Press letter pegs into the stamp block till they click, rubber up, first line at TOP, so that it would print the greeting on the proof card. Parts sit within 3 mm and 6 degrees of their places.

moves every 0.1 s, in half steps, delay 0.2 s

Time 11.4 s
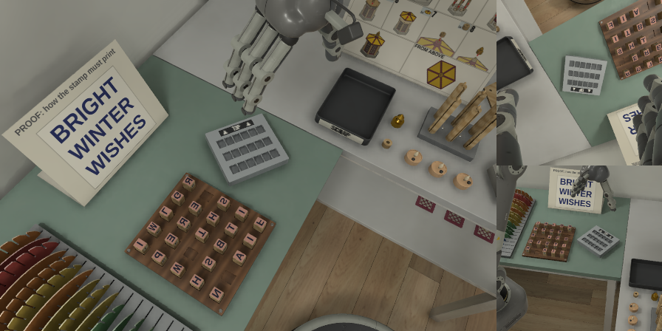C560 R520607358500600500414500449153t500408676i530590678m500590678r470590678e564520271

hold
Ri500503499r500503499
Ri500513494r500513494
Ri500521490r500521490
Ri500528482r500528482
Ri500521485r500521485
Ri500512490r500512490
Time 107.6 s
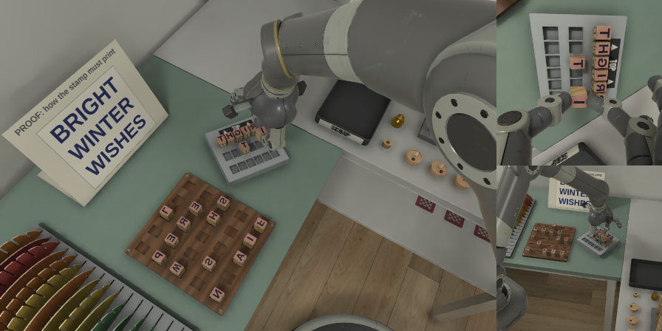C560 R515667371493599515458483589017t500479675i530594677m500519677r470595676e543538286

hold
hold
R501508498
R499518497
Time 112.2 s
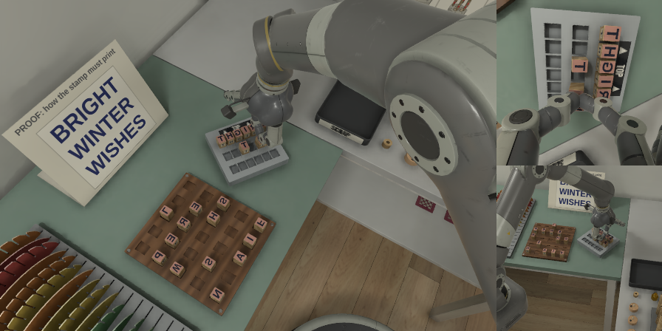C560 R515672371496600506457493590000t500490675i530619662m500507677r470618663e540545291

R499518502i500493505r500493505
Ri500494504r500494504
Rt500524487
Ri500497502
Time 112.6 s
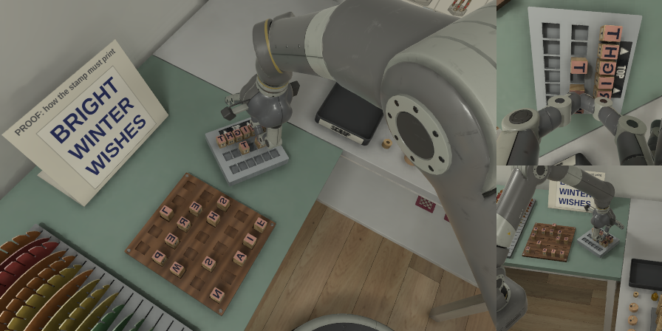C560 R515674372496600506457493590000t500491674i530610669m500507677r470610669e540546292

R500510500i500498501m500462475r500498501
R501498498t500515492i500503498m500473484r500504497
R501486498t500498499i500510493m500496496r500511492
R497480488502498501500t500485501i500516488m500514500r500513491
R493482472500494500500t500485501i500515488m500516501r500513490
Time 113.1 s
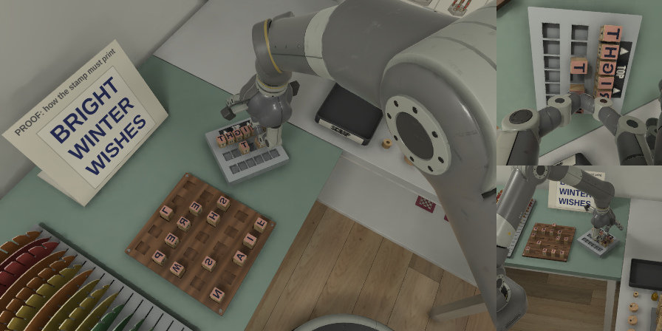C560 R515673372497600506457493590000t500490674i530607671m500507677r470607670e540545291

R487490445501490498500i500509493r500510492
R481496424501486498500t500493501i500505495
R477498409500484500500r500505496
R476498406500482500500i500502498
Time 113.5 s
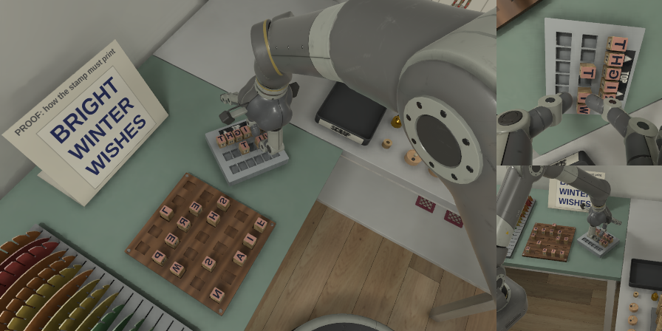C560 R513670363496600506451493587022t500477675i530624658m500521678r470621660e540538284

R476500408498482499500i500503497
R477500409498482499500i500503497
R478500407498482499500i500505496
R476500406498482499500i500503497
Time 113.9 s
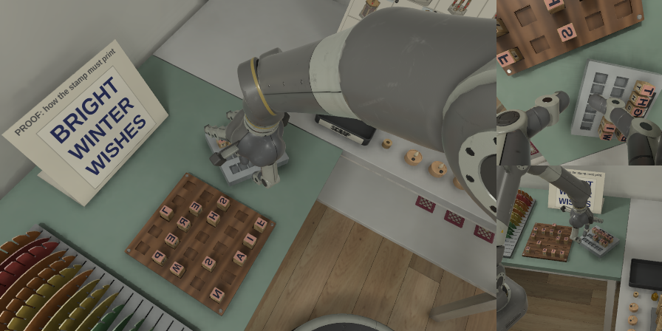C560 R507670343495600506440492580024t500475676i530621660m500523678r470625657e541531274

R476500406498482499500
R477500409500484500500i500505496
R478500407500484500500i500503497
R476500406498482499500
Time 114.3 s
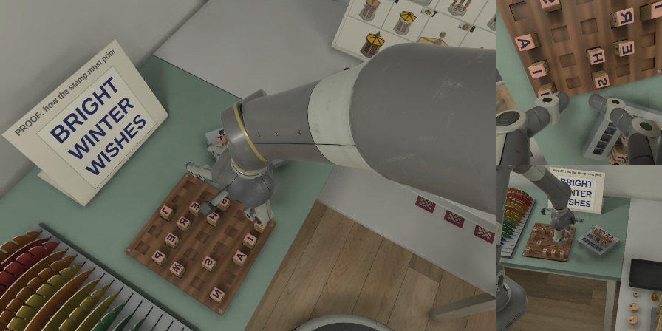C560 R502670322495600505430493571025t500475676i530620661m500523678r470625657e543525264

R476500408498482499500i500504496
R477500409498482499500i500503497
R479502410498482499500i500503497
R478504416500484500500i500503497
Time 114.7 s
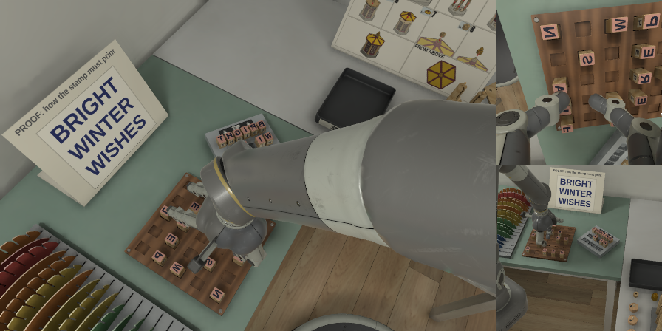C560 R497670301494600505421493561025t500475676i530620661m500523678r470625657e543522255

R483510439500488500500i500503497
R491514463i500503497
R496514485497498501500i500503497
R500514496i500503497
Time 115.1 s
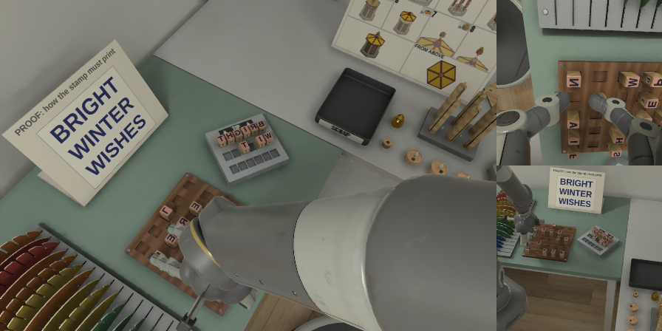C560 R493671285494600504415493552025t500475676i530618663m500523678r470625657e542521249

hold
R500502500i500505496
Ri500506495
hold
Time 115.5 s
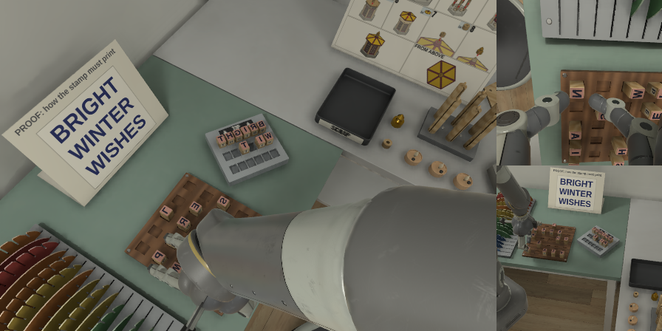C560 R493674284494600503415493552025t500475676i530615665m500523678r470625657e541522251

R502502501i500505496
R502512501i500505496
R504524502500498500500
R502524501i500503497
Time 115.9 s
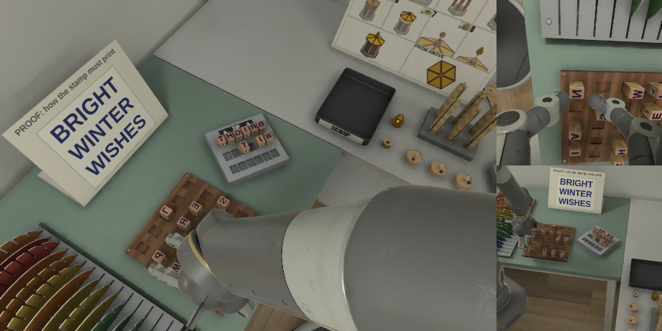C560 R493674284494600503415493552025t500475676i530620661m500523678r470625657e541523251

R500518500
R501512498i500503497
R502508501i500504496
hold
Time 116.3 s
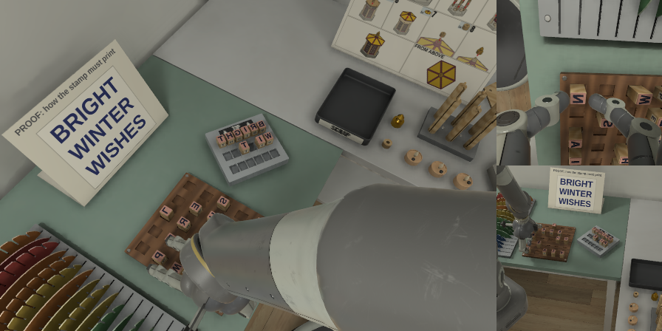C560 R493679284494600503414493551025t500475676i530621660m500523678r470625657e538525253

R500500500
Rt500504500i500503497m500496500
Rt500506498i500502498m500491497r500498502
Rt500503500i500503497m500497500r500499500
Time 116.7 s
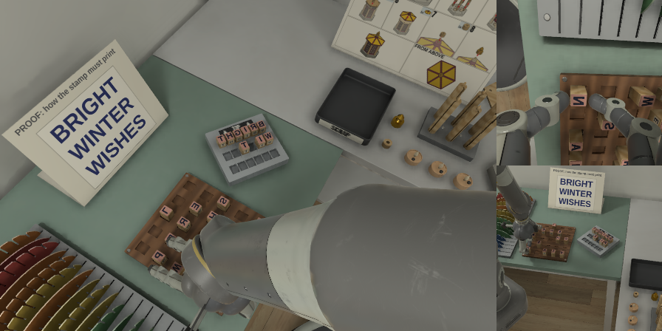C560 R493680284494600503414493551024t500475676i530621660m500522678r470625657e537525253

Rt500505498i500502498m500492497r500498502
Rt500511496i500499501m500484494r500495504
Rt500514494i500495504m500479491r500493505
R500498500t500513495i500493505m500481492r500491507
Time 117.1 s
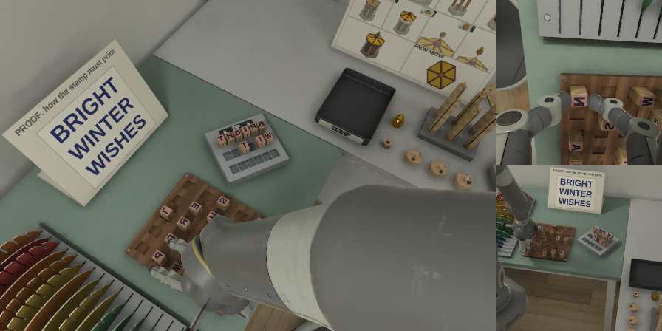C560 R493680284494600503414493551018t500478675i530619662m500519677r470621660e537525253

R500490500i500492506m500481493r500492506
R500478500i500492505r500492505
R502460501i500492505r500492505
R501444503m500482493r500492505
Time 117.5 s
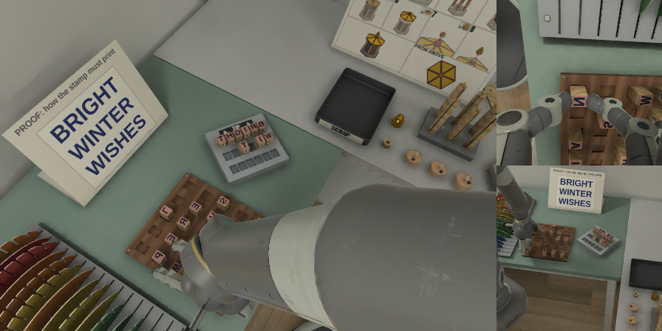C560 R493677284494600503414493551017t500479675i530611668m500518677r470611667e539524252

R503450512501504498500t500512496i500493504r500492505
R506464529501506498500i500493504m500483493r500492505
R512482559500512500500t500511496r500494503e506500510
R516492586500518500500i500495502m500484494r500496502
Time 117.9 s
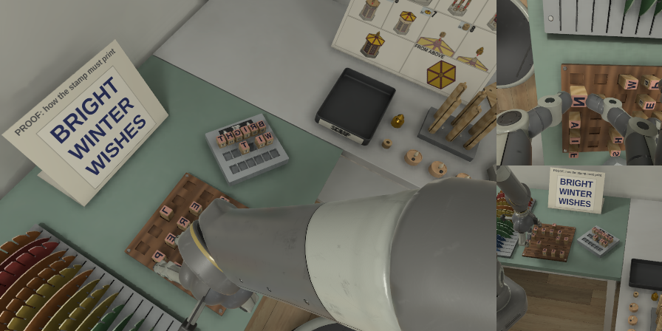C560 R494667287494600504415493553017t500479675i530603673m500518677r470602673e546519249

R519498598500520500500
R522500602500520500500t500510497i500497501r500497501
R522500602500520500500i500497501m500485494
R520498601500520500500
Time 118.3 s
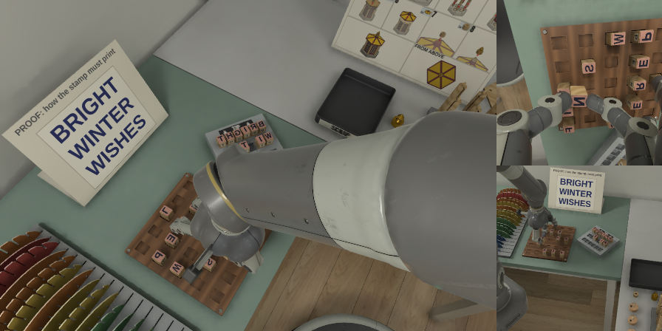C560 R498666308494600504424493564017t500479675i530597675m500518677r470598675e545522257

R519498603500520500500
R522500602502520501500t500509497m500486495r500499500
R522500602504520502500m500487495
R520500601505520503500
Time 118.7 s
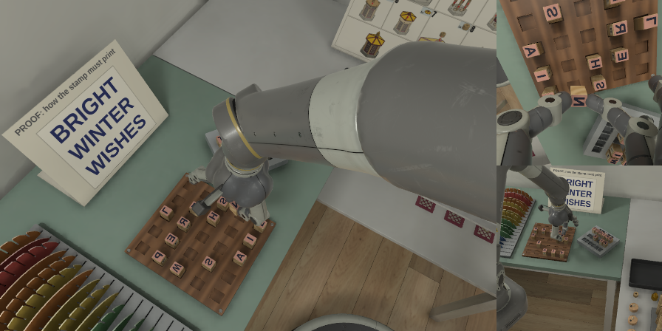C560 R503666331495600505435493576017t500479675i530595676m500518677r470595676e542527267

R521500599507520503500m500488495
R521500599509520504500t500508497m500488496
R521500599509520504500
R518502591509518504500
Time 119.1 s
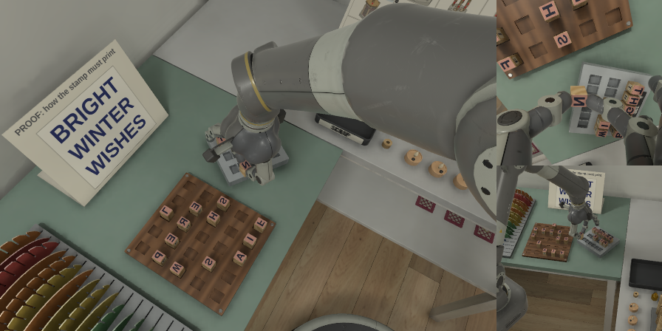C560 R507666353494599510448489584017t500479675i530595676m500519677r470594676e541533277

R512506566508512506500
R508508539506508505500
R505508518
R501508503
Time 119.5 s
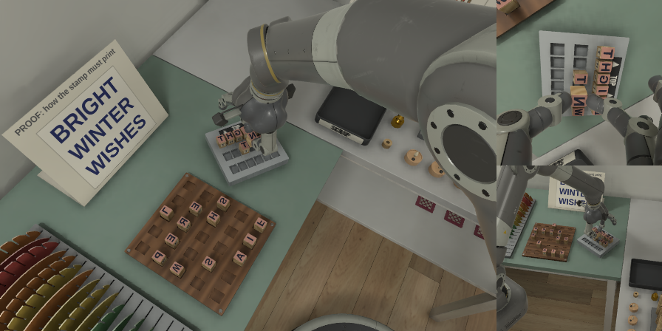C560 R510667368492599515457483589017t500479675i530595676m500519677r470595676e541538284

hold
hold
hold
hold
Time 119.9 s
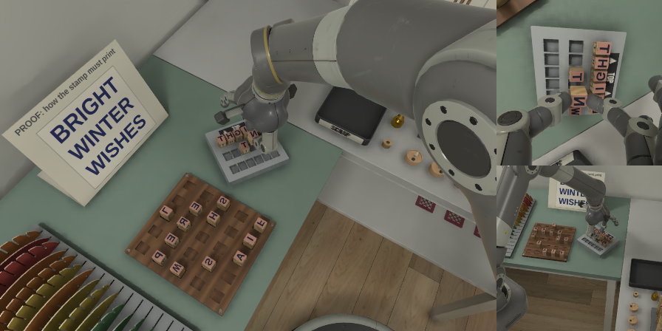C560 R511668369492598515457483589017t500479675i530595676m500519677r470595676e541538285

R500510500
R500518500
R499524502e487514505
R500522500e488514506
R500518500
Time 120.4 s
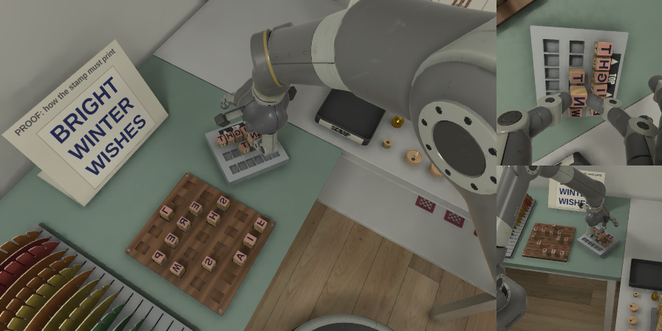C560 R511671369492598515457483589017t500479675i530595676m500519677r470595676e540540286

R502514501
R500510500
R498510499
R500510500
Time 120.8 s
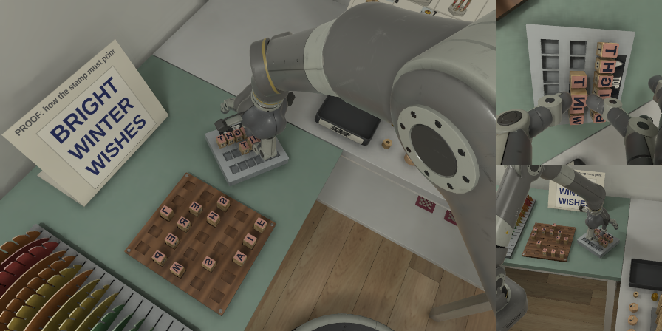C560 R511675369492598515457483589017t500479675i530595676m500519677r470595676e539542287

R500510500
R500508500
hold
hold
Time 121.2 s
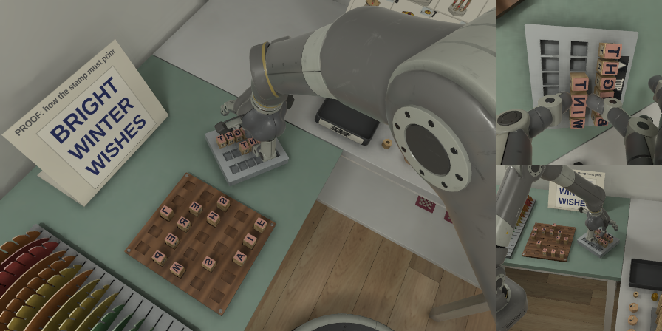C560 R510676369492598516457483589017t500479675i530595676m500519677r470595676e539543288

R500502500t500504499m500493498
R501500498t500500501m500499500
R501496498t500498500m500501500
R500490500498500499500t500497500m500503500
R498476504489500495500t500497499m500503499
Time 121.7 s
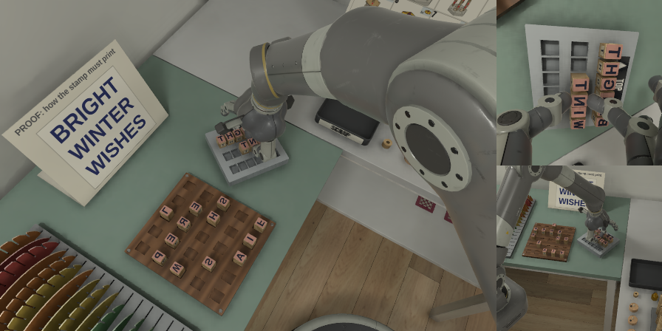C560 R511676368492598516457483589020t500478676i530595676m500520678r470595676e539542287

R495466506482500491500
R497478507486500493500t500498500i500512494m500502500r500513494
Rt500498501i500520489m500502501r500517491
Ri500520488r500517490
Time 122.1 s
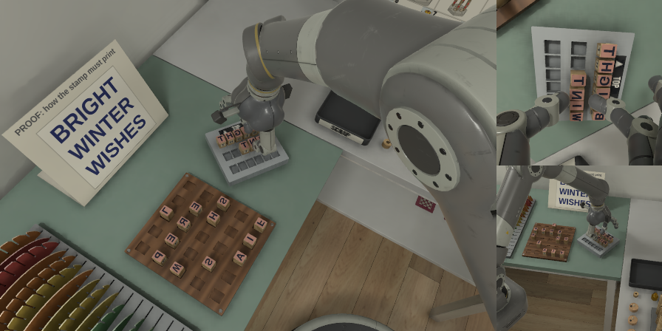C560 R510671369496600507457493590025t500475675i530597675m500523677r470597675e538544289

Rt500503501i500520485m500497501r500521485
Rt500505500m500495500
Rm500495500
Rt500505500m500494500
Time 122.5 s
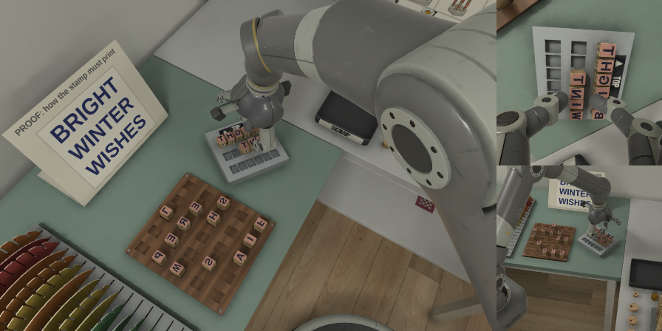C560 R510671369497600506457493590023t500476676i530621660m500522678r470621660e538544289

Rt500505500m500495500
Rt500505500m500495500
Rt500505500m500494500
Rt500505500m500495500
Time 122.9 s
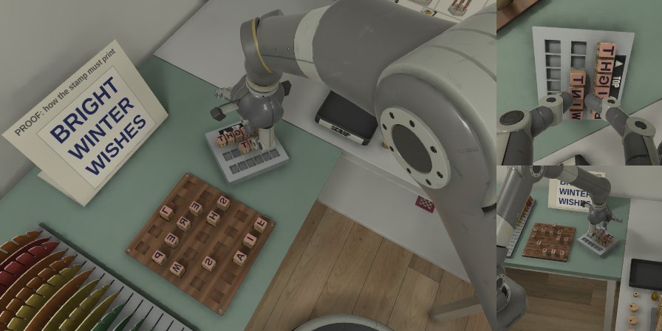C560 R510671369497600506457493590012t500481676i530624657m500516678r470625657e538544289

Rt500505500m500494500
Rt500505500m500494500
Rt500505500
R500502500t500501500m500498499
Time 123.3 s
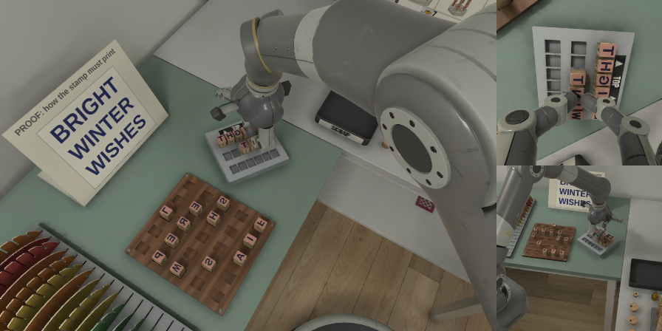C560 R510671369497600506457493590000t500487676i530624657m500510678r470625657e538544289

R500508500t500508497i500499502m500488494r500498501
R500512500t500517492i500496503m500474486r500495504
R500514500t500526486i500493506m500462476r500492507
R499518502t500527485i500493506m500460474r500492506
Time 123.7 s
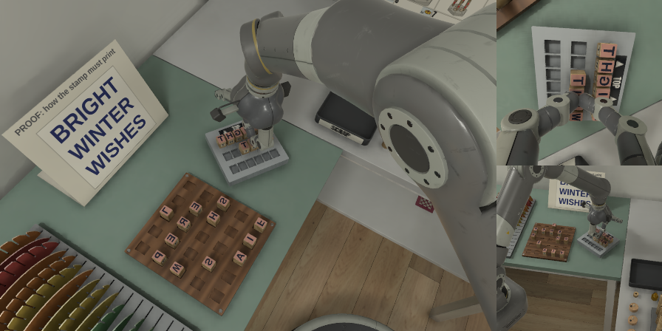C560 R510672369497600506457493590000t500489676i530624658m500507677r470622659e538545289

R498520504i500492506r500492506
R499516502i500492506r500492506
Rt500525486i500492506r500492505
Ri500492505r500492505
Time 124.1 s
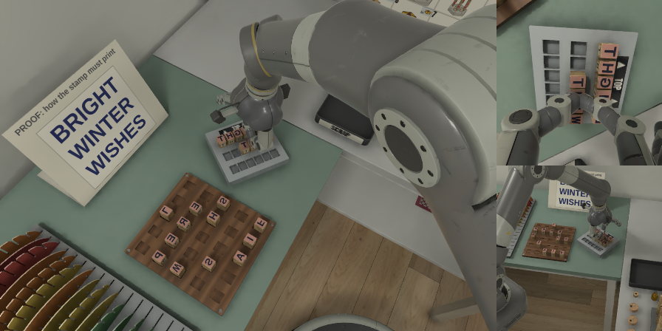C560 R510673370497600506457493590000t500490675i530614665m500506677r470613666e537546290

Ri500492505r500492505
R499510502i500493504m500461475r500494504
R499500502t500516491i500502499m500472483r500501499
R498488499500498500500t500500498i500512492m500495495r500513491
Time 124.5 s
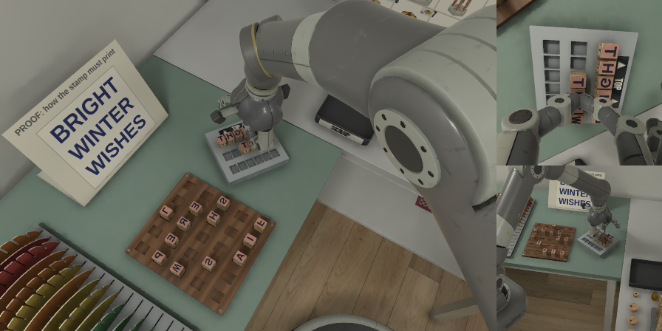C560 R510673370497600506457493590000t500490675i530605671m500506677r470603672e537546290

R492480489502488501500t500488501i500516489m500512500r500516489
R484480474502470501500t500488501i500515488m500515501r500516489
R467490453500442500500i500510492m500513502r500511491
R452496434500416500500
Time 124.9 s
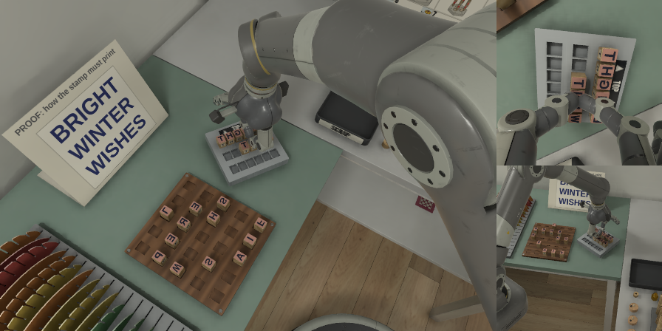C560 R508670367496600506447493584008t500483675i530619662m500514677r470618663e539543288

R444498424501404498500
R442498418501400498500
R440500418498400499500t500499500
R441500420498400499500
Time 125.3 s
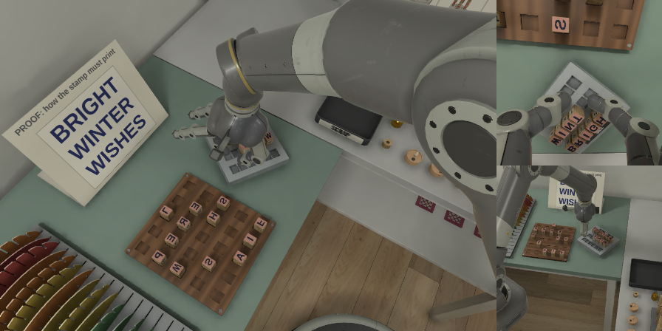C560 R496670351493600503405493529020t500477676i530625657m500521678r470624657e542538285

R443500421500400500500e499496493
R442500418499400502500e494498495
R443502421498402499500
R446506427498410499500
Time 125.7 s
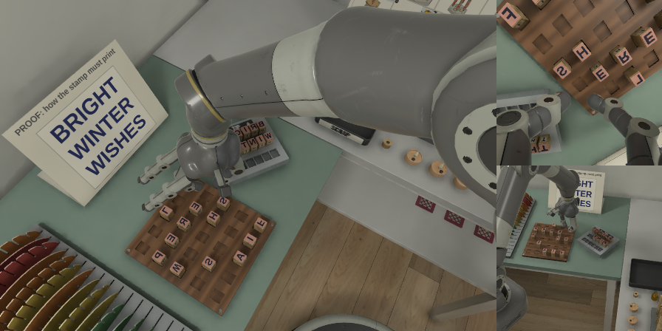C560 R483670333494600497412493454021t500477676i530625657m500521678r470624657e542536283

R460512445498434499500
R475512468499460502500
R489514486499482502500
R497514496
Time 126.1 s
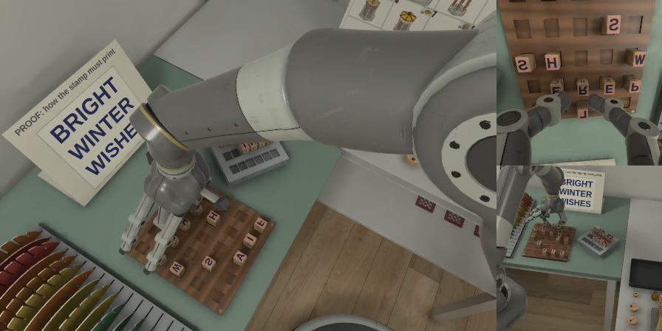C560 R474672321496600494447493416021t500477676i530625657m500521678r470625657e540538284

R499508502500500500500
hold
hold
hold
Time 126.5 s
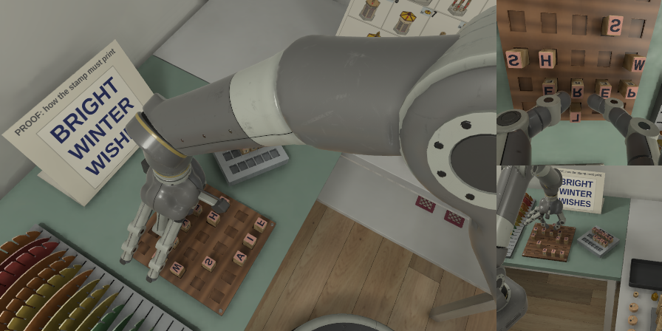C560 R474674320496600494449493414021t500477676i530625657m500521678r470625657e539540284

R503512499
R503526499
R502526501
R500518500
R500510500
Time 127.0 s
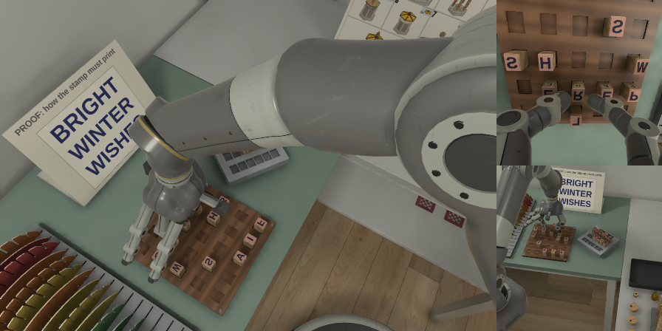C560 R474677320497600494449493414021t500477676i530625657m500521678r470625657e538542286

R500508500
R500504500
hold
Rt500504500m500497500
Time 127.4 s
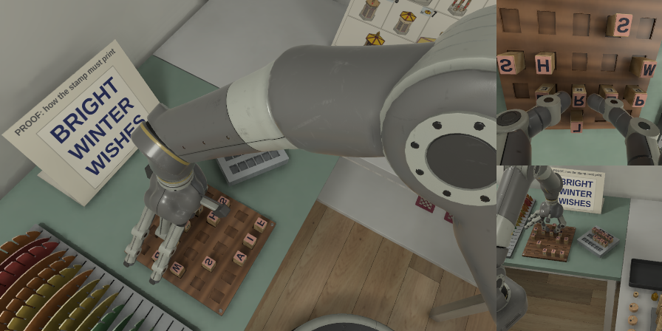C560 R474679320496600494449493414020t500477676i530625657m500520678r470625657e537542286

Rt500506498i500498502m500492497r500498502
Rt500515494i500494505m500478491r500494505
Rt500518493i500493506m500473488r500493506
Ri500493506m500476489r500492506
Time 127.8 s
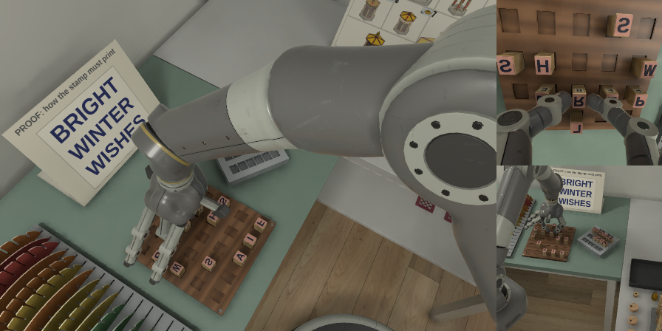C560 R474680320496600494449493414015t500479675i530624658m500517677r470624657e537542286

R500490500i500492506m500476489r500492506
R500478500i500492506r500492506
R500458500t500515494i500492506m500477490r500492505
R502444501t500514495i500492505m500478491r500492505
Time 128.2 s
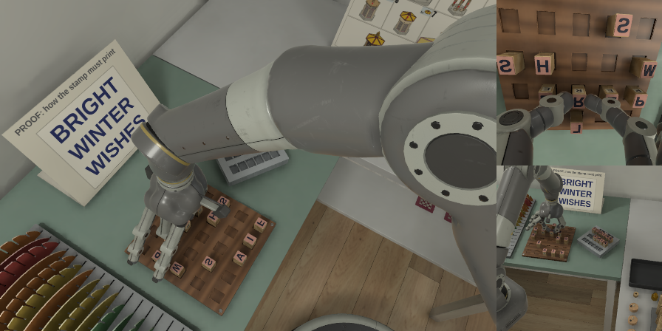C560 R474678320496600494449493414012t500481675i530615665m500516676r470615665e538541286

R507450512500504500500i500493504m500479491r500492505
R514464527498510499500t500513495i500497502m500480492r500492505
R525480550498520499500t500512495i500495503m500481492r500492505
R537492571500528500500i500495503m500482492r500492504
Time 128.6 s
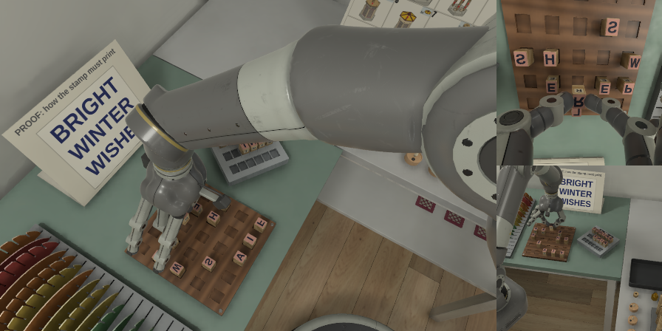C560 R475668322496600494447493416012t500481675i530605671m500516677r470605671e542537283

R545498582500532500500t500511496i500497502m500483493
R543498585500534500500t500510496i500498501
R544500584500534500500m500484493r500497501
R546502584500532500500i500500499m500484494
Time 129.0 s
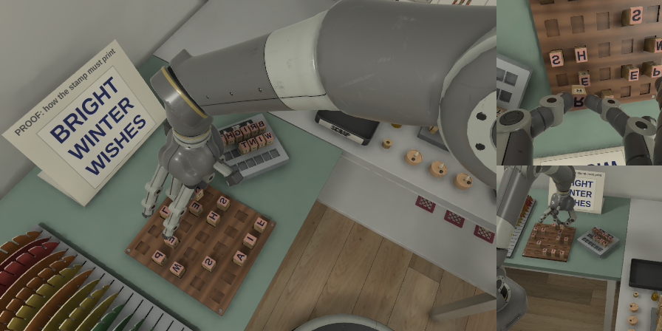C560 R483666338495600495430493429012t500481675i530602673m500516677r470597675e546538289

R544502584500532500500i500499500e507520526
R539502576500530500500i500498501
R528506556502522501500i500495502
R518508536502514501500
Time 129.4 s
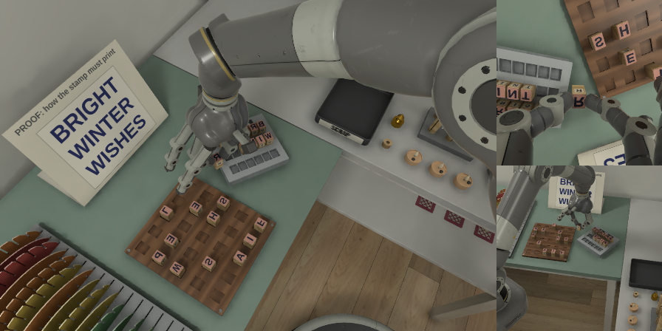C560 R493666356494600496414493449013t500481675i530601674m500517677r470594676e548543295

R508508515
R503506504t500509497i500498501m500485494
hold
hold
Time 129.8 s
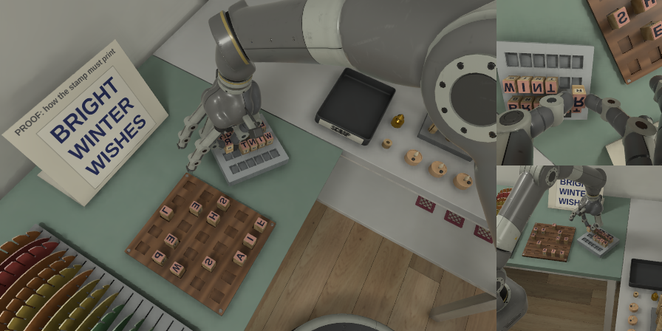C560 R496668363493600497410493457013t500481675i530596676m500517677r470594676e548545297

R500500500m500486494
hold
R500502500500502500500
R500508500
R498518499500502500500
